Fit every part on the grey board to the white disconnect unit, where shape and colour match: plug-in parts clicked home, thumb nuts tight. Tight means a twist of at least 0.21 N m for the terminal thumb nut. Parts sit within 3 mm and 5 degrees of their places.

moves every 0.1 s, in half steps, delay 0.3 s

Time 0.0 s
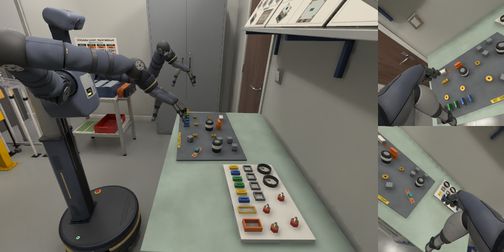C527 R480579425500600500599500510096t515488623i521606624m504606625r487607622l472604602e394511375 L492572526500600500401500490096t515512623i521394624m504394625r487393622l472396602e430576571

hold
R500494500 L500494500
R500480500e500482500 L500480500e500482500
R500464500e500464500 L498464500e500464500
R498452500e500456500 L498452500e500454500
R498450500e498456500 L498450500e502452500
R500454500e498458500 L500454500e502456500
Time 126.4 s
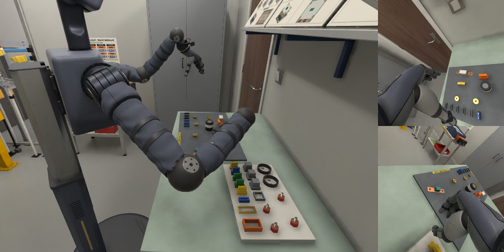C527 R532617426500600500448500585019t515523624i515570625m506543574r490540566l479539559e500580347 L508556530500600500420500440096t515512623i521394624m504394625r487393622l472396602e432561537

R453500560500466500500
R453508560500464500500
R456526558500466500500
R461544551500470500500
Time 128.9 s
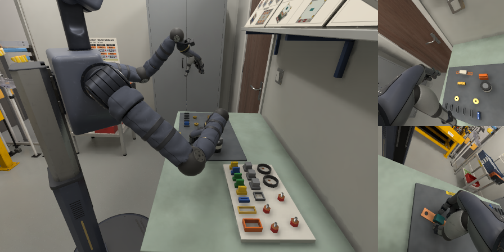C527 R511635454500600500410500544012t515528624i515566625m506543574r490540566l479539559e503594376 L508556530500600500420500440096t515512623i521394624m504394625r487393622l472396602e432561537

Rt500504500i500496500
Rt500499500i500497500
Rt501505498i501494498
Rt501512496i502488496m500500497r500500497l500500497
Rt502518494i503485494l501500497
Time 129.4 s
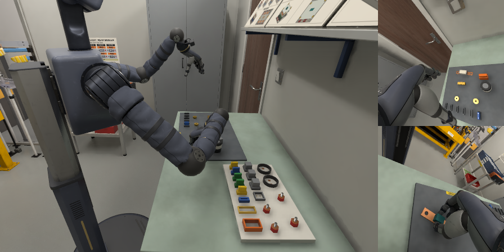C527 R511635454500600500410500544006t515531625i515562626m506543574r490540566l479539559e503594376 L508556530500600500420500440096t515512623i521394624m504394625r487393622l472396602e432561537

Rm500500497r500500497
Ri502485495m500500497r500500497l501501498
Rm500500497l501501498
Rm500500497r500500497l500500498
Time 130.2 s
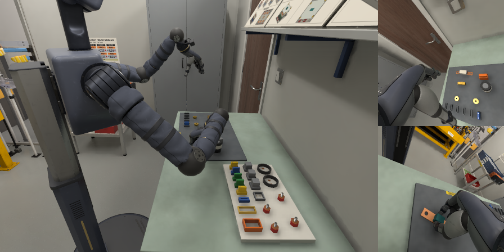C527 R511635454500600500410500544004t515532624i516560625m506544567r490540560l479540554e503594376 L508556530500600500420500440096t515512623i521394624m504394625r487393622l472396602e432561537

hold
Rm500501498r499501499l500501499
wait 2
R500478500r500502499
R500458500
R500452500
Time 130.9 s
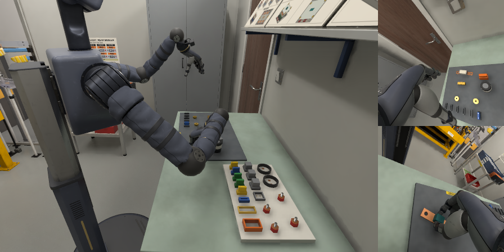C527 R511635454500600500410500544005t515532624i517560625m506544563r490541557l478541551e503594376 L508556530500600500420500440096t515512623i521394624m504394625r487393622l472396602e432561537

R498458500
R498476500
R500492500
hold
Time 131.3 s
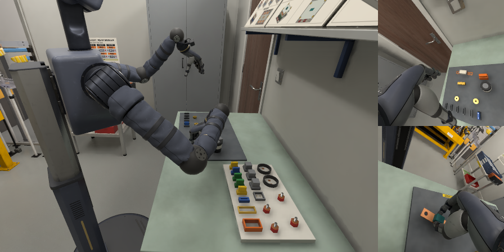C527 R511628454500600500410500544005t515532624i517560625m506545563r490543556l478542551e504592376 L508556530500600500420500440096t515512623i521394624m504394625r487393622l472396602e432561537

hold
R506484491500508500500
R512470479500518500500
R518474466500526500500
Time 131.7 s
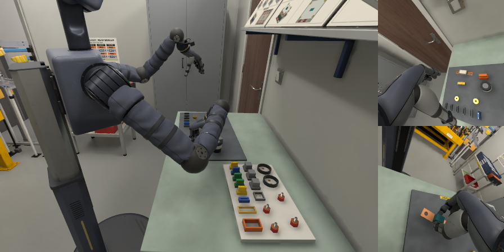C527 R511625454500600500410500544005t515532624i517560625m506545563r490543556l478542551e505591376 L508556530500600500420500440096t515512623i521394624m504394625r487393622l472396602e432561537

R522486457500534502500
R527494452500538502500
R527498452500536500500
R526500454500536500500
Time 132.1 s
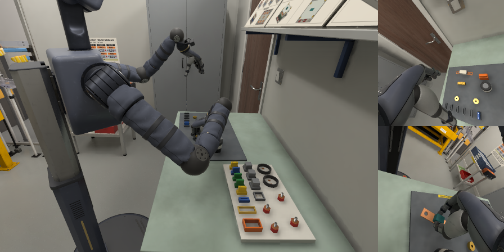C527 R514620448500600500418500557005t515532624i517560625m506545563r490543556l478542551e504589367 L508556531500600500420500440096t515512623i521394624m504394625r487393622l472396602e432561537

R526500454500538500500
R526500454500538500500
R525498452500536500500
R527500452500536500500
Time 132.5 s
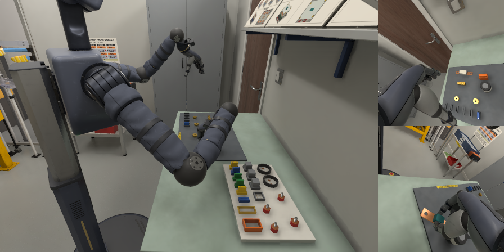C527 R519619439500600500435500576005t515532624i517560625m506545563r490543556l478542551e501586356 L508556530500600500420500440096t515512623i521394624m504394625r487393622l472396602e432561537

R528500454500536498500
R526500454500538498500
R526500454500538500500t503516495
R526498454500536500500
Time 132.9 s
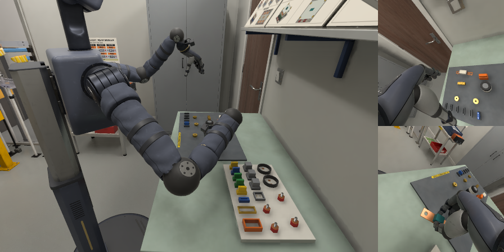C527 R525619429499600500459499591005t515532624i517560625m506545563r490543556l478542551e496581343 L508556530500600500420500440096t515512623i521394624m504394625r487393622l472396602e432561537

R527498452500536500500
R525500452500536500500
R526500454500538500500
R526500454498538500500
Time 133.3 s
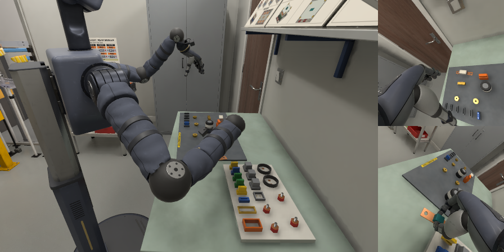C527 R531619419500600500486500599005t516532624i517560625m506545563r490543556l478542551e490573332 L508556530500600500420500440096t515512623i521394624m504394625r487393622l472396602e432561537

R526500454498536498500
R528500454500536498500
R528500454500538500500
R526500454500538500500
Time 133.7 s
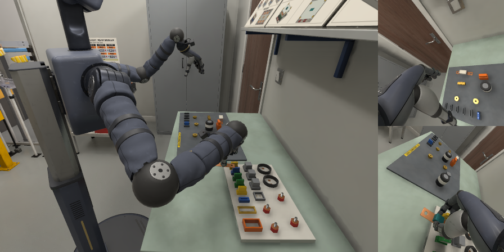C527 R537619408499600501515500599005t516532624i517560625m506545563r490543556l478542551e483569325 L508556530500600500420500440096t515512623i521394624m504394625r487393622l472396602e432561537

R526500454498536500500
R526500454498536498500
R528498454500538498500
R526498454500538500500
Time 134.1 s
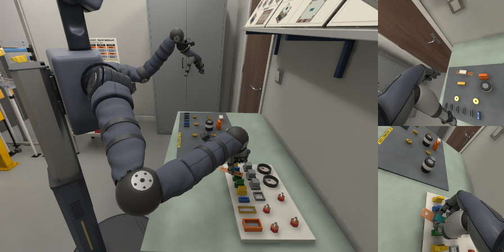C527 R543619398500600501543499590005t516532624i517560625m506545563r490543556l478542551e476572322 L508556530500600500420500440096t515512623i521394624m504394625r487393622l472396602e432561537

R525500452498536500500
R528500454498536498500
R528500454500538500500
R525498452500538500500
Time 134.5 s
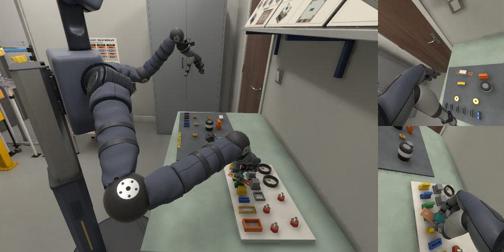C527 R549619387500600501566499575005t516532624i517560625m506545563r490543556l478542551e470575321 L508556530500600500420500440096t515512623i521394624m504394625r487393622l472396602e432561537

R526498454500536498500
R526500454500536498500
R526500454498538500500
R528498454498538500500
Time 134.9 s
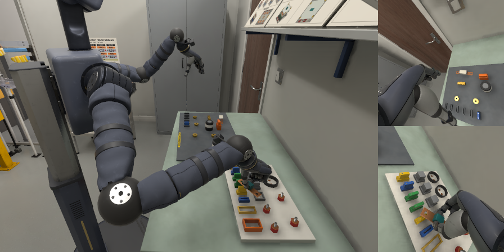C527 R555619377500600501585499553005t516532624i517560625m506545563r490543556l478542551e467578321 L508556530500600500420500440096t515512623i521394624m504394625r487393622l472396602e432561537

R528498454500536498500
R526502454500536500500
R524506457500536500500
R520516466498528498500
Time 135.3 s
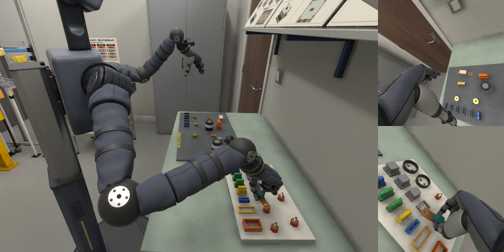C527 R561619367501600500596499527005t516532624i517560625m506545563r490543556l478542551e467580322 L508556530500600500420500440096t515512623i521394624m504394625r487393622l472396602e432561537

R514520477498518498500
R506514489500510500500
hold
hold
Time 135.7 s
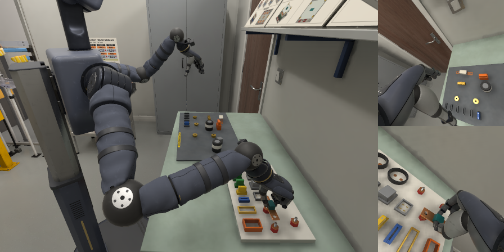C527 R566621357501600500600499502005t516532624i517560625m506545563r490543556l478542551e468582324 L508556530500600500420500440096t515512623i521394624m504394625r487393622l472396602e432561537

hold
hold
R500500500498496500500
R500504500498492500500
R500510500
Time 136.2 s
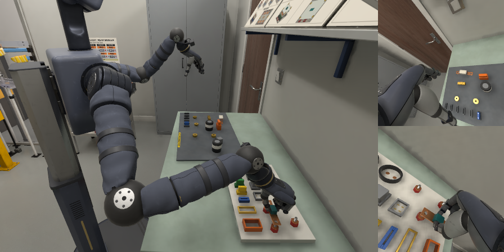C527 R567623356501600500600499497005t516532624i517560625m506545563r490543556l478542551e468583325 L508556530500600500420500440096t515512623i521394624m504394625r487393622l472396602e432561537

R498514500e498500498
R498514502e498500498
R500514500
R500512500
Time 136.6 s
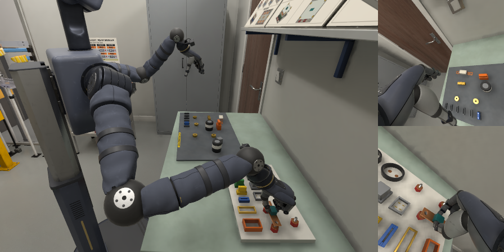C527 R567625356501600499600499501005t516532624i517560625m506545563r490543556l478542551e468583325 L508556530500600500420500440096t515512623i521394624m504394625r487393622l472396602e432561537

R500512500
hold
hold
Rt501512496i501489496
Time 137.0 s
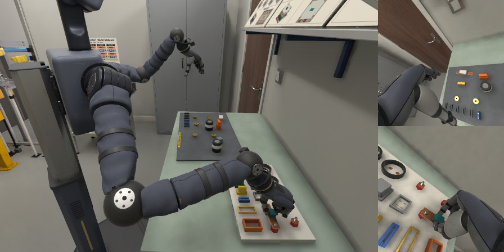C527 R567628356501600499600499501005t516532624i517560625m506545563r490543556l478542551e468583325 L508556530500600500420500440096t515512623i521394624m504394625r487393622l472396602e432561537

R500498500t500504499i500496499
Rt500499500i500501500
R500496500t500498500i500502500
R498486500t500497500i500503500
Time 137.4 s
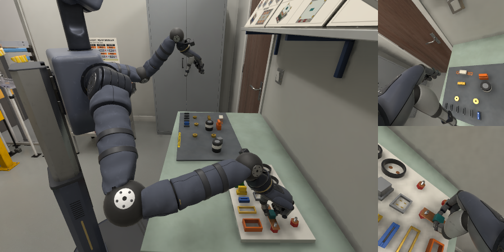C527 R567628356501600499600499501005t516532624i516560625m507545563r490543556l478542551e468583325 L508556530500600500420500440096t515512623i521394624m504394625r487393622l472396602e432561537

R498476500t500496500i500504500
R500474500t500495500i500506500m500501503r500498504l500499501
R500476500t499496500i499505500m500500506r500499503l501498505
R500486500r500498507l500499504
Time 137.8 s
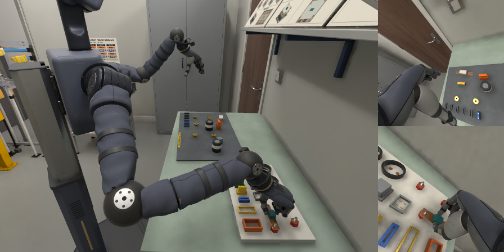C527 R567626356501600499600499501009t516529624i516563625m507545563r490543556l478542551e468583325 L508556530500600500420500440096t515512623i521394624m504394625r487393622l472396602e432561537

Rm500500506r500500504l500499503
Rr500500504l500500502
Rr500500502
Ri500501500m500499503l500500502
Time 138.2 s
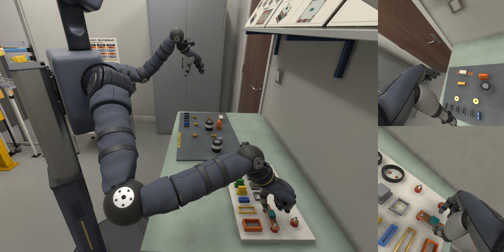C527 R567622356501600499600499501017t515525624i515569625m507544569r490541561l478540555e468582324 L508556530500600500420500440096t515512623i521394624m504394625r487393622l472396602e432561537

Rt500496501i500506501m499499506r500499501
Rt499485502i501515502m499502522r500499501l501499501
Rt500474501i504527501m498524543r500499501
Rt500470499i505526499m498549546r500500502l501500501
Rt501477497i506520497m501557529l500500501
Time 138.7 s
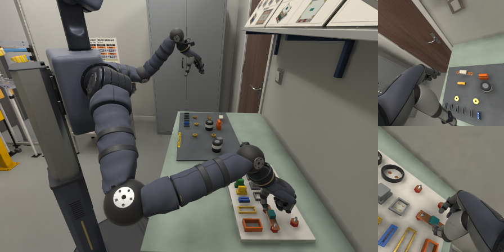C527 R567622356501600499600499501018t515524624i515571625m506544574r490541564l478540558e468582324 L508556530500600500420500440096t515512623i521394624m504394625r487393622l472396602e432561537

Ri505510498m502536509r500500501l500500501
Rm502519500l500500501
hold
hold
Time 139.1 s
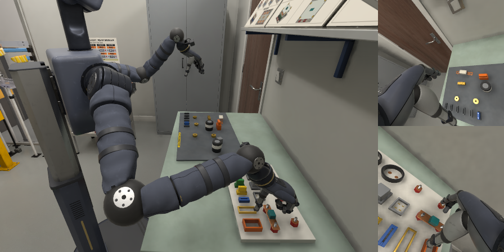C527 R567622356501600499600499501086t515493624i520601626m504587626r490540566l479539559e468582324 L508556530500600500420500440096t515512623i521394624m504394625r487393622l472396602e432561537

hold
R492498522500492500500t500506501i500498500m500498499
R485496548500482500500t500516501i500490500m500490499
R479494571500474500500t499516501i500490500m500488500
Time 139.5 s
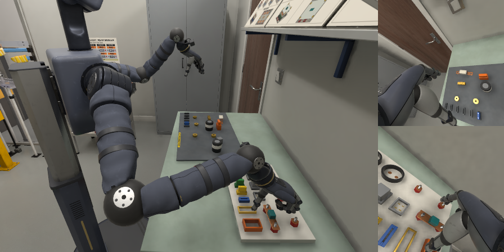C527 R567622356501600499600499501096t515488623i523604625m506606626r490540566l479539560e468582324 L508556530500600500420500440096t515512623i521394624m504394625r487393622l472396602e432561537

R474494587500468500500t499513500i501492499m500487500
R472494593500466500500i501492499m500489500e516488499
R472494593502466500500t500507500i500498500m500497500r500500499e525484501
R474494593502466502500t500501500i500498500m500498500r499500500
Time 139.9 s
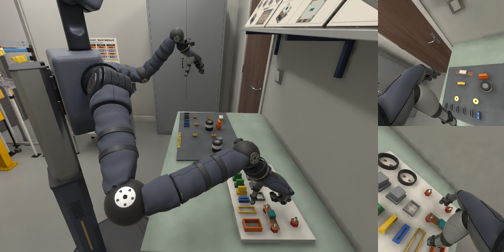C527 R564622365501600499599499513079t515502624i523594626m506597625r490540566l479539560e469581324 L508556530500600500420500440096t515512623i521394624m504394625r487393622l472396602e432561537

R472494593500466502500i500498500m500498500r499500500
R472492595500466500500r500500501
R472492593502466500500r501500500
R472492593502466502500i500499500
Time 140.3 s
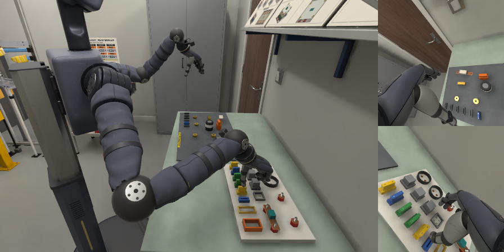C527 R558621386501600500593499538064t515510624i524589625m506589625r490540566l479539560e474578325 L508556530500600500420500440096t515512623i521394624m504394625r487393622l472396602e432561537

R472494593500466502500
R474494593500466500500
R474494593502466500500
R472494595502466502500
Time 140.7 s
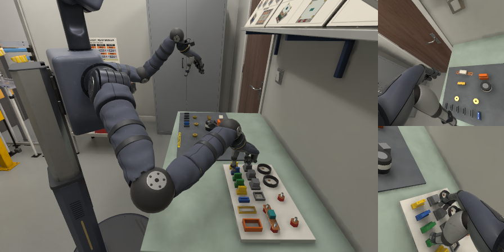C527 R551619409500600500578500563063t515508624i524586625m506586625r491540566l479539560e486576330 L508556530500600500420500440096t515512623i521394624m504394625r487393622l472396602e432561537

R472494595502466502500
R472494595502466500500
R472494593500466500500
R473498591500466500500
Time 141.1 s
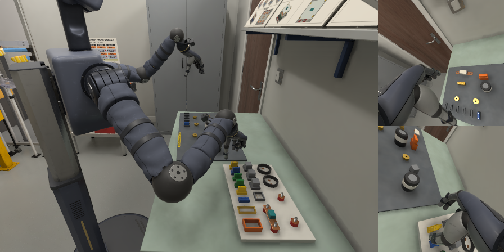C527 R545618427500600499561500579063t515508624i524586625m506586625r491540566l479539560e493580339 L508556530500600500420500440096t515512623i521394624m504394625r487393622l472396602e432561537

R474502587502468500500
R480510565502476500500
R486516542500484500500
R492512520
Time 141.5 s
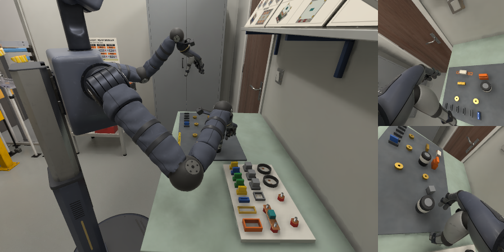C527 R540617448500600499538501592063t515508624i524586625m506586625r491540566l479539560e500587355 L508556530500600500420500440096t515512623i521394624m504394625r487393622l472396602e432561537

hold
R502500500502500500500
hold
R500500500
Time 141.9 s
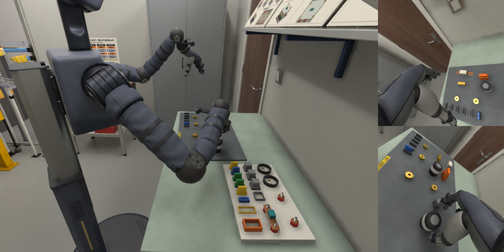C527 R536620458500600499526501597063t515508624i524586625m506586625r491540566l479539560e502590364 L508557531500600500420500440096t515512623i521394624m504394625r487393622l472396602e432561537

R498502500
R496514499
R496528499
R498534498
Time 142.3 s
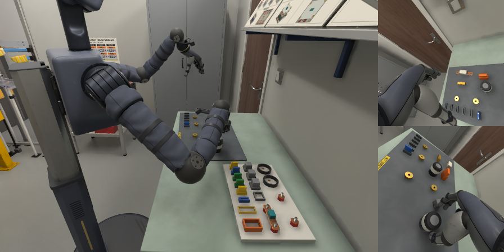C527 R536620458500600500526500597063t515508624i524586625m506586625r491540566l479539560e502590364 L508556530500600500420500440096t515512623i521394624m504394625r487393622l472396602e432561537

R498530500
R500518500
R500506500
hold
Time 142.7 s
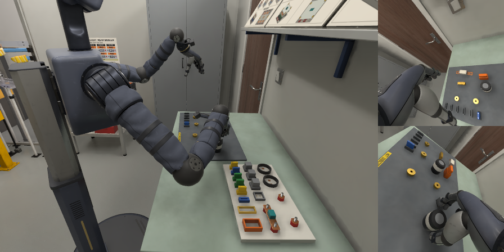C527 R536626458500600500526500597063t515508624i524586625m506586625r491540566l479539560e500592363 L508556530500600500420500440096t515512623i521394624m504394625r487393622l472396602e432561537

hold
Rt500505500i500495500m500495500
hold
Rt500505500i500495500m500495500
Rt500505500i500495500m500495500
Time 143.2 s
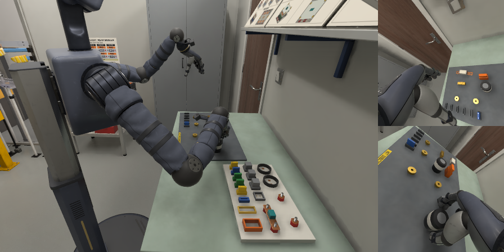C527 R536627458500600500526500597063t515508624i524586625m506586625r491540566l479539560e500592363 L508556530500600500420500440096t515512623i521394624m504394625r487393622l472396602e432561537

Ri500495500m500495500
Rt500504500i500495500m500495500
Rt500504500i500495500m500495500
Rt500504500i500495500m500495500
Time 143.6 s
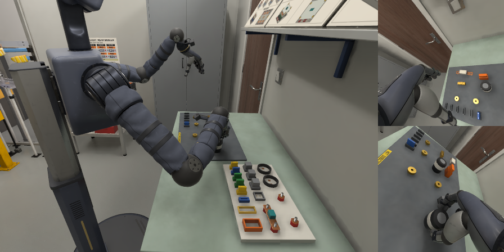C527 R536627458500600500526500597050t515514624i524579625m506579625r491540566l479539560e500592363 L508556530500600500420500440096t515512623i521394624m504394625r487393622l472396602e432561537

Rt500499500i500499500m501500500
Rt500507499i499498499m500498499r499500499l500500499
Rt501514498i499495499m500495498r500500497l500500497
Rt501518497i499492499m499492498l501500497
R500500500r500500497
Rt501517497i499491499m500491498r500500497l501501498
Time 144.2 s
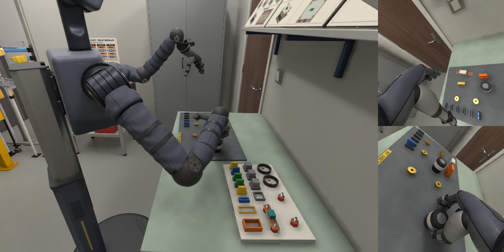C527 R536627458500600500526500597044t515516624i524575625m506576625r490540566l479539560e500592363 L508556531500600500420500440096t515512623i521394624m504394625r487393622l472396602e432561537

Rl500500498
Rr500500497l500500498
Rr500500497l500500498
R500490500
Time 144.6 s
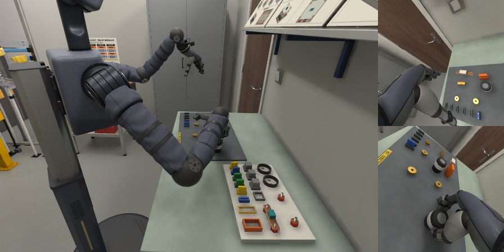C527 R536627458500600500526500597041t515518624i524574625m506575625r490540561l479540555e500592363 L508556530500600500420500440096t515512623i521394624m504394625r487393622l472396602e432561537

R500470500r500501497l500501498
R500452500
R498448500
R498462500r499501499l500501499
hold
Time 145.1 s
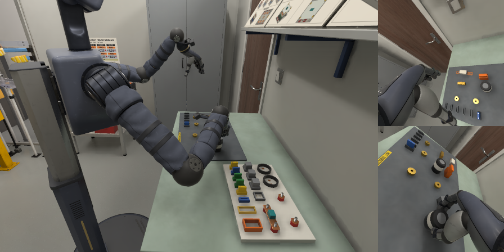C527 R536625458500600500526500597041t515518624i524574626m506574625r491540558l479540553e500592363 L508557530500600500420500440096t515512623i521394624m504394625r487393622l472396602e432561537

R500494502
Rr500502499l500501499
hold
R508498490500502500500
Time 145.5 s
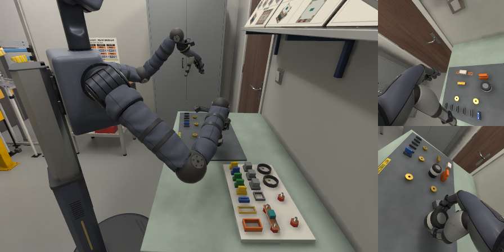C527 R536617458500600500526500597041t515518624i524574626m506574625r490541557l478541552e502589363 L508556530500600500420500440096t515512623i521394624m504394625r487393622l472396602e432561537

R526496475500508500500
R547494458500516500500
R564492444500520500500
R571490435500522500500e497484472
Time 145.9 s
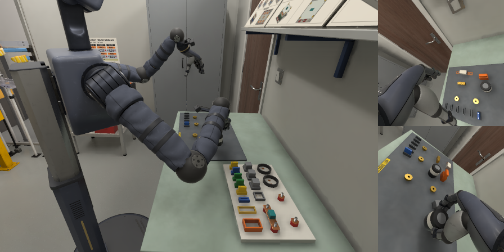C527 R537617458500600500526500596041t515518624i524574626m506575625r490543556l478542551e502589363 L508557531500600500420500440096t515512623i521394624m504394625r487393622l472396602e432561537

R572490433500524500500
R575490434500526500500
R575490434500524500500
R575490434500524500500
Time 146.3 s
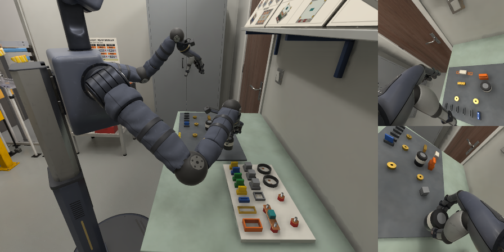C527 R549616446500600500540500592041t515518624i524574626m506575625r490543556l478542551e502586357 L508556530500600500420500440096t515512623i521394624m504394625r487393622l472396602e432561537

R575490434500524500500
R573494435500524500500
R570502439500524498500
R556516452498518498500
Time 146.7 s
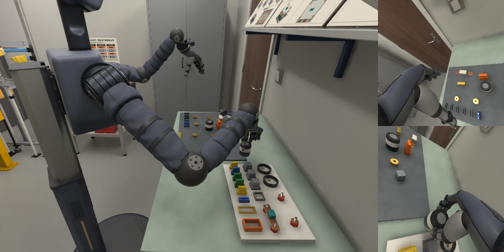C527 R568614430499600501558500581041t515518624i524574626m506574625r490543556l478542551e503581352 L508557530500600500420500440096t515512623i521394624m504394625r487393622l472396602e432561537

R531532471498510500500
R512530489
R502514498500502498500
hold
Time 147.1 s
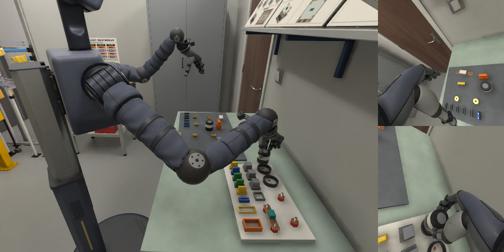C527 R581616419499600500569500572041t515518624i524574626m506574625r490543556l478542551e504580352 L508556530500600500420500440096t515512623i521394624m504394625r487393622l472396602e432561537

hold
hold
hold
R498500502
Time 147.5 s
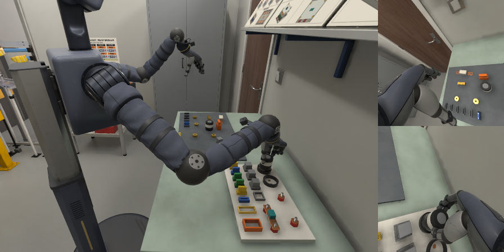C527 R583620417499600500571500571041t515518624i524574626m506574625r490543556l478542551e503581353 L508557530500600500420500440096t515512623i521394624m504394625r487393622l472396602e432561537

R498502502
R498508502
R498512500498500498500
R498508500
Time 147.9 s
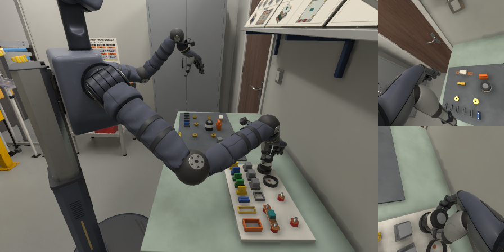C527 R583620417499600500571500571041t515518624i524574626m506574625r490543556l478542551e503581353 L508557530500600500420500440096t515512623i521394624m504394625r487393622l472396602e432561537

hold
hold
hold
hold
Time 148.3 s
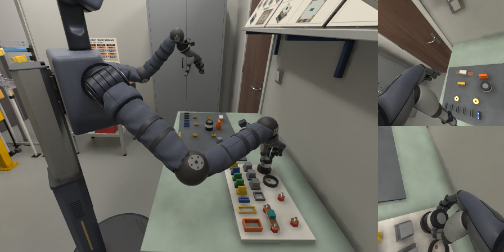C527 R583622417500600499571501571041t515518624i524574626m506574625r490543556l478542551e503582353 L508557530500600500420500440096t515512623i521394624m504394625r487393622l472396602e432561537

hold
R498496500
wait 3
R500506500t502527493i499487497m499487496
R500516500t503535489i499483496m499484495
R498518500t503535489m499483495
R498514500t503536488i498481495m500482494
hold
